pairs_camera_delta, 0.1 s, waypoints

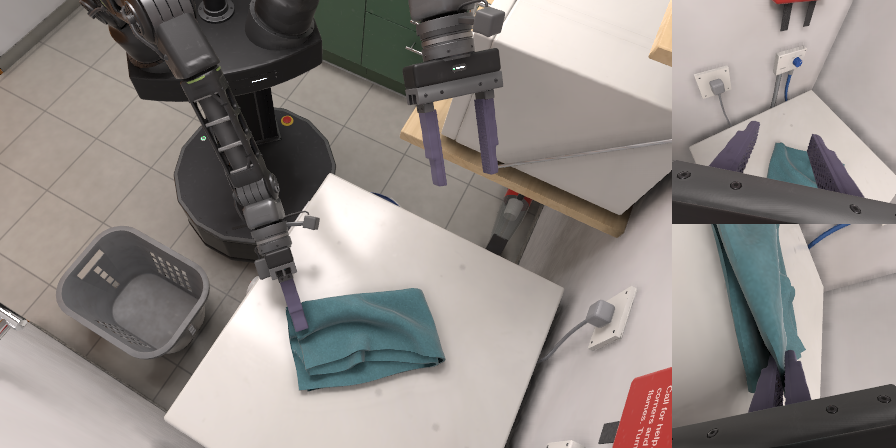R -67 184 934, 31 95 2, 13 -2 -99, 6. L 169 -71 661, 20 95 25, -96 23 -13, 60. Camera 1810, 1 -44 -90

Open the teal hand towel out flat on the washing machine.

R: position x=+0 y=+12 z=+1 rotation rx=+1.6 ry=+0.9 rz=+0.1 grip=-2 | L: position x=+0 y=+0 z=+0 rotation rx=-0.1 ry=+0.2 rz=+0.4
